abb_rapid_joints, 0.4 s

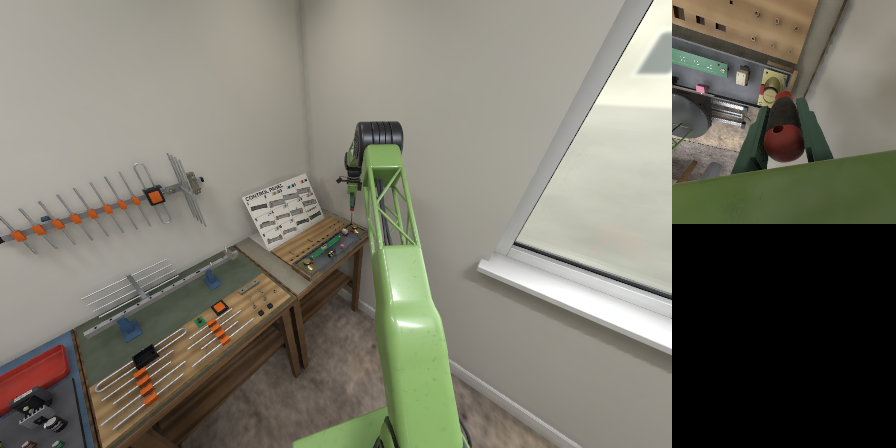R joints 13 52 68 0 60 -77, 1033 -217 157, 0 0 -100, 90 -43 0, 32. Torso joints 615. Base. Camera 25 170 760, 79 -23 -56, -28 -96 0
MoveAbsJ [12.6,52.2,67.6,0.3,60.0,-77.5], vmax, fine, tool0;
g_MoveTo 31.7;
Set_torso [614.8];
Set_base [0.0,0.0,0.0];

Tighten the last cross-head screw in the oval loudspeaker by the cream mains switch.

MoveAbsJ [12.6,52.5,67.7,0.3,59.7,-77.5], vmax, fine, tool0;
g_MoveTo 0.5;
